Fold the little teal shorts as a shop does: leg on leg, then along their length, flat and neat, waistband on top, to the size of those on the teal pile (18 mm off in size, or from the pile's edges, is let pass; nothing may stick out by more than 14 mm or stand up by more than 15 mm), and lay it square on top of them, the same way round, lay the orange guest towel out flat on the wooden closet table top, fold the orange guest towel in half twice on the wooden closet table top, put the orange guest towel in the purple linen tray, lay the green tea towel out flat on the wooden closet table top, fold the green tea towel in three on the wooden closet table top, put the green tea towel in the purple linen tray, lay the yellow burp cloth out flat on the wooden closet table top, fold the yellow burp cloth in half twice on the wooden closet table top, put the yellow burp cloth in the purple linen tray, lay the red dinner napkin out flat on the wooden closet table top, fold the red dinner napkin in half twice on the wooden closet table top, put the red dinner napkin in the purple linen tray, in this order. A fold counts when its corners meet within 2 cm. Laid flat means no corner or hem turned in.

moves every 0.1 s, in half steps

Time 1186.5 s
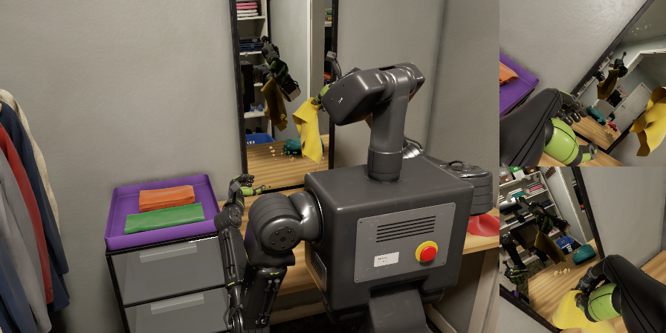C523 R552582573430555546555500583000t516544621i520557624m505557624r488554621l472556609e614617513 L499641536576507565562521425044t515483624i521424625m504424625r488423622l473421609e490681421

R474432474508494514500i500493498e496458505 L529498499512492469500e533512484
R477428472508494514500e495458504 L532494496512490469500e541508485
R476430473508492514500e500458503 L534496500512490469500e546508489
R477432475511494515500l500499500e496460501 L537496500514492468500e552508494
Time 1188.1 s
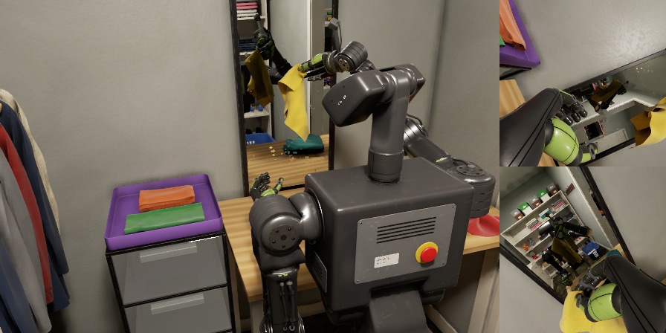C523 R541553563417534545547500588000t516544621i521557625m505557624r488553621l472555609e612599514 L513638537560463571577501436044t515483624i521424625m504424625r488423622l473421609e511683417

hold
Rt501508497
hold
hold
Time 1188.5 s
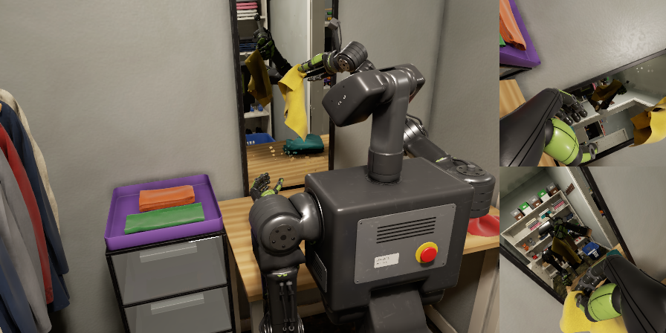C523 R541553563417534545547500588000t515544621i521557625m505557624r488553621l472555609e612599514 L513638537560463571577501436044t515483624i521424625m504424625r488423622l473421609e511683417

hold
hold
Ri499493498
hold
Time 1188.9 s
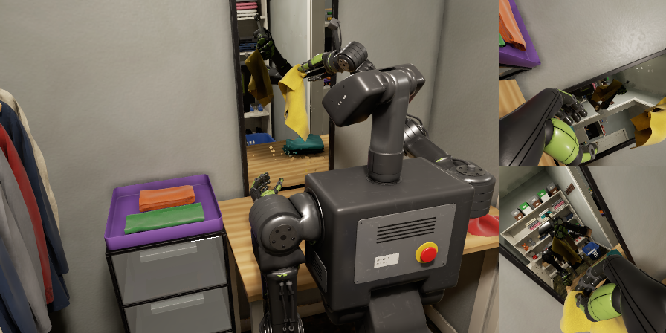C523 R541553563417534545547500588000t515544621i521557625m505557624r488553621l472555609e612599514 L513638537560463571577501436044t515483624i521424625m504424625r488423622l473421609e511683417

hold
Rt502509497i500492497m500497499
hold
hold
Rr500499500l500499500
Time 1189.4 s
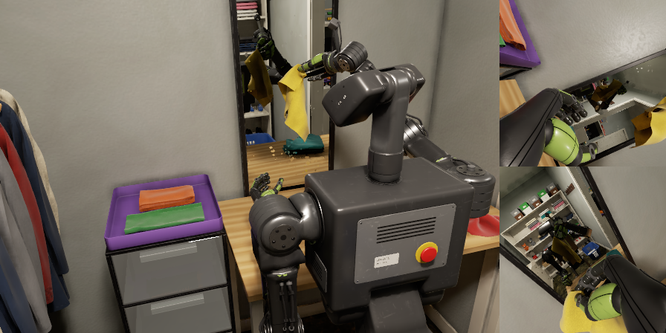C523 R541553563417534545547500588000t515544622i521557625m504557624r488553621l472555609e612599514 L513638537560463571577501436044t515483624i521424625m504424625r488423622l473421609e511683417

hold
hold
Rt501509496
hold
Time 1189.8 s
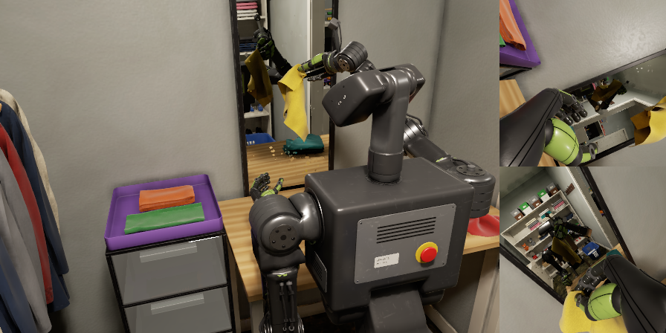C523 R541553563417534545547500588000t515544622i521557625m504556624r488552621l472554609e612599514 L513638537560463571577501436044t515483624i521424625m504424625r488423622l473421609e511683417

hold
hold
hold
Le515500504
Le526498506
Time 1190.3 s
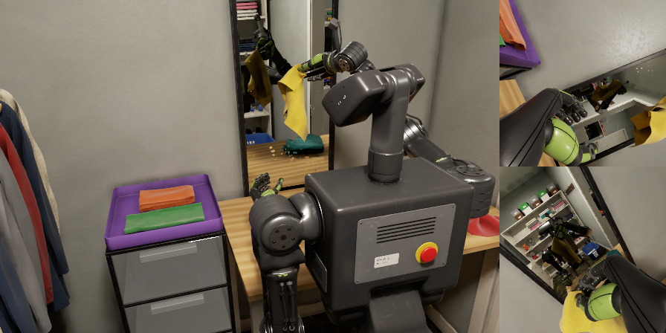C523 R541553563417534545547500588000t515544622i521557625m504556624r488552621l472554609e612600514 L512638537560463571577501436044t515483624i521424625m504424625r488423622l473421609e512683417

Le532498506
Le538496507
L502496499e541494509
L510490503503498498500e521496509
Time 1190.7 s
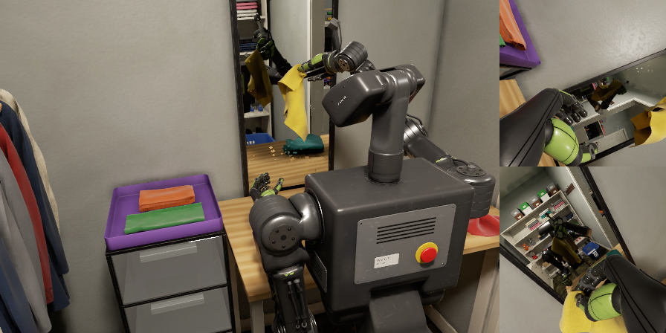C523 R541553563417534545547500588000t515544622i521557625m504556624r488552621l472554609e612599514 L513638537560463571577501436044t515483624i521424625m504424625r488423622l473421609e520683418

L520486510506496495500e498498511
L531478519510494493500e485500521
L541470525515492489500
L544468527516492488500
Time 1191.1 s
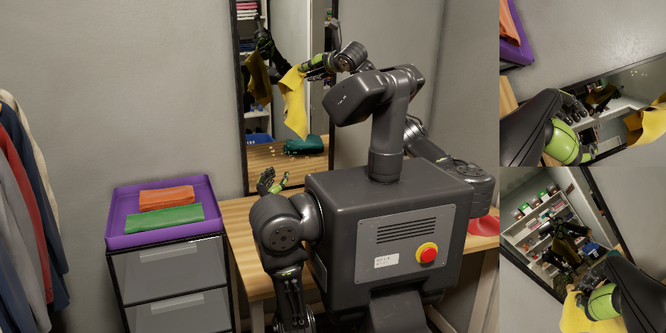C523 R541553563417534545547500588000t515544622i521557625m504556624r488552621l472554609e612600514 L520633542553453570580501440044t515483624i521424625m504424625r488423622l473421609e517682424

L546470529516490488500
L547468527515490489500e483490552
R500498497 L546468526515492489500e476488559
L544468530515492489500e480482564
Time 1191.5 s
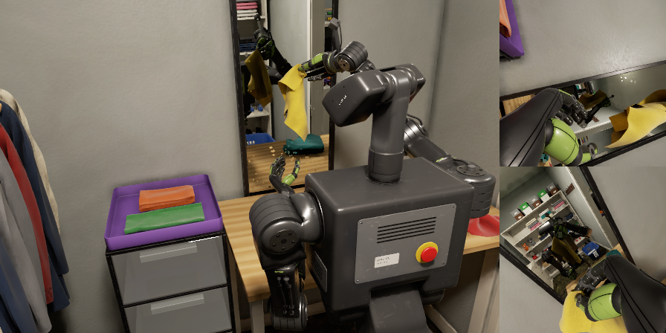C523 R541553563417534545547500588000t515544622i521557625m504556624r488552621l472554609e612599514 L528627547545442568583501445044t515483624i521424625m504424625r488423622l473421609e514680433

L543470528515492489500e486478569
L535474521511492492500e489478560
L523480515508494494500e493482545
L512488506
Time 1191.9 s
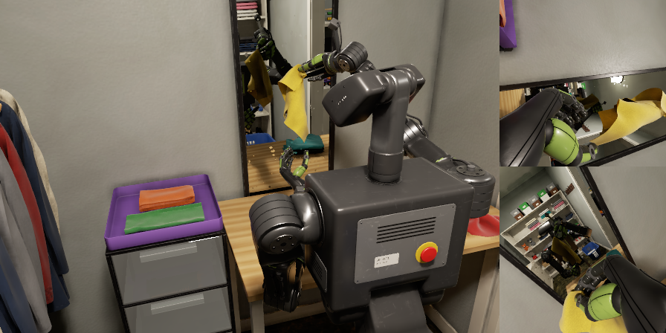C523 R541553563417534545548500588000t515544622i521557625m504556624r488552621l472554609e612600514 L535621553538434565587500450044t515483624i521424625m504424625r488423622l473421609e512676445

L503494500502500499500
hold
hold
hold
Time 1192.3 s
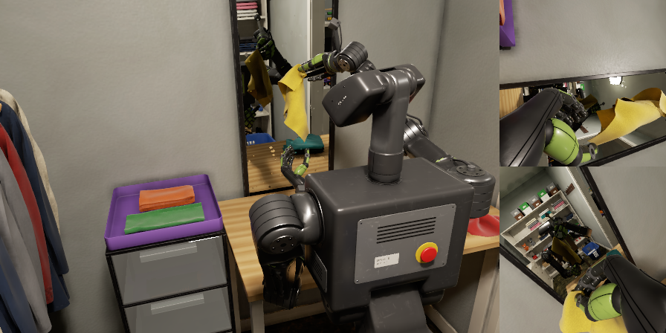C523 R541553563417534545547500588000t515544622i521557625m504556624r488552621l472554609e612600514 L536621553537433564587500450044t515483624i521424625m504424625r488423622l473421609e512676446

hold
hold
L498500497
hold
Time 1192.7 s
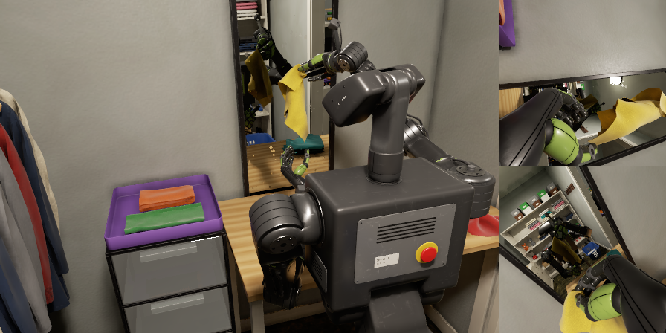C523 R541553563417534545547500588000t515544622i521557625m504556624r488552621l472554609e612600514 L536621553537433564587500450044t515483624i521424625m504424625r488423622l473421609e512676446

L499498498
hold
hold
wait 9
L504492502
